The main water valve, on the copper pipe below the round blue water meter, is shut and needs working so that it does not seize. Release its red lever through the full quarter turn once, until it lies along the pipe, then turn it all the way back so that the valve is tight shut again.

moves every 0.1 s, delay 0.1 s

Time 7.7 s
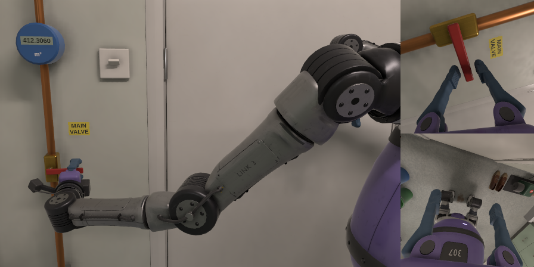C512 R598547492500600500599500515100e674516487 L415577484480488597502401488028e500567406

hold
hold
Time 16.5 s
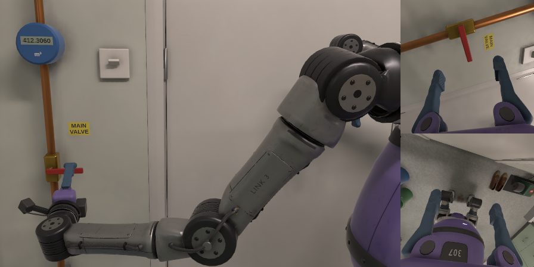C512 R598547492500600500599500515100e674515487 L419581461480487597503401487100e507575394

L503501489
L501501497
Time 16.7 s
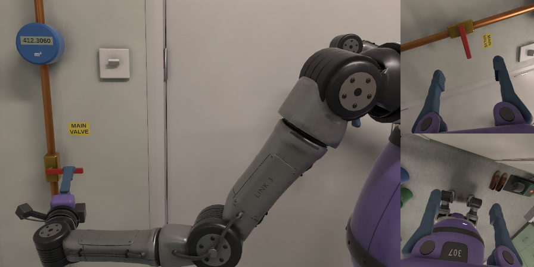C512 R598547492500600500599500515100e674515487 L420581457480487597503401487100e509576391

hold
hold
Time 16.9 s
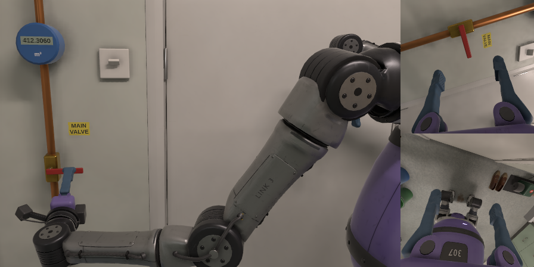C512 R598547492500600500599500515100e674515487 L420582457480487597503401487100e509576390

L500499500
hold
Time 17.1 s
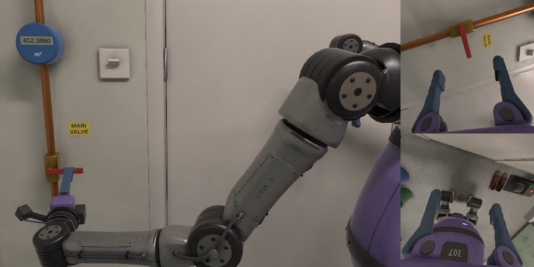C512 R598547492500600500599500515100e674515487 L420582457480487597503401487100e509576390

hold
hold
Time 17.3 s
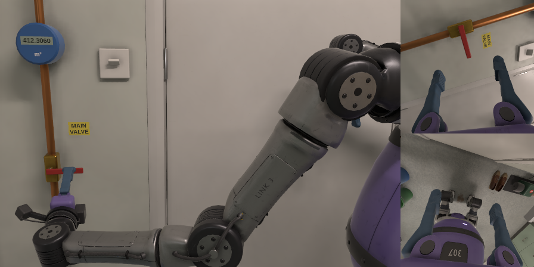C512 R598547492500600500599500515100e674515487 L420581457481486597503401487100e509576390

hold
hold
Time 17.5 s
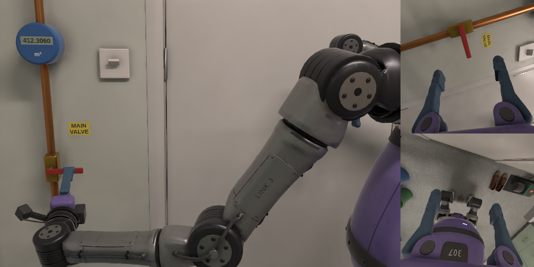C512 R598547492500600500599500515100e674515487 L420582457481486597503401487100e509576390

hold
hold
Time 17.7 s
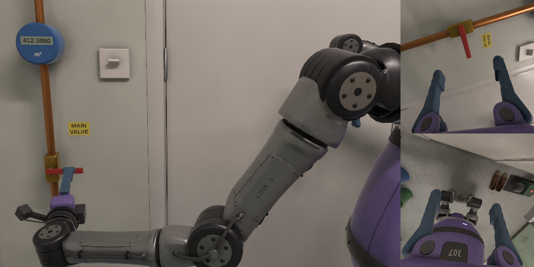C512 R598547492500600500599500515100e674515487 L420582457481487597503401487100e509576390

hold
hold
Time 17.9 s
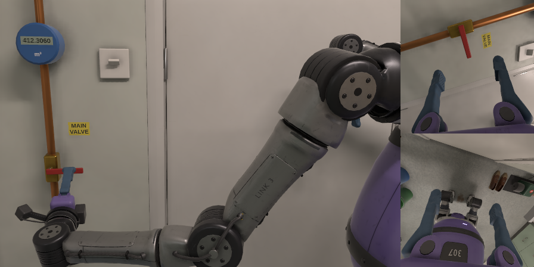C512 R598547492500600500599500515100e674515487 L420582457481487597503401487100e509576390

done
